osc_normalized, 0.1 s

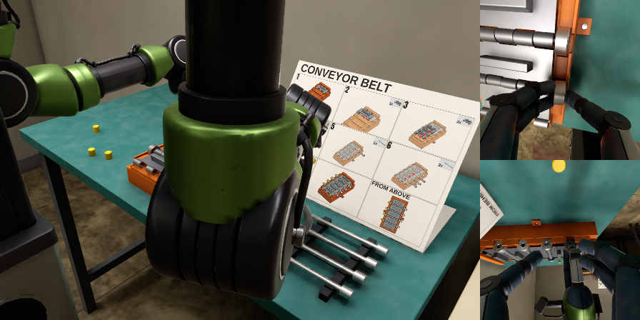R 395 54 974, -4 70 -72, -100 -7 -1, 45, tips 0 -32 145, 12 31 146, -12 31 146. L 364 181 924, 0 16 -99, 0 -99 -16, 9, tips 0 12 144, 12 -14 146, -12 -14 146. Base. Camera -155 -415 1379, 65 57 -50, 66 -75 0

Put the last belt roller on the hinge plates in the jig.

[-0.002, -0.001, 0.001, 0.000, 0.000, 0.000, 0.28, 0.000, 0.000, 0.000, 0.000, 0.000, 0.000, 0.000, 0.000, 0.000, -0.001, 0.003, -0.006, -0.016, -0.001, 0.001, 1.00, 0.000, 0.000, 0.000, 0.000, 0.000, 0.000, 0.000, 0.000, 0.000, 0.000, 0.000, 0.000]
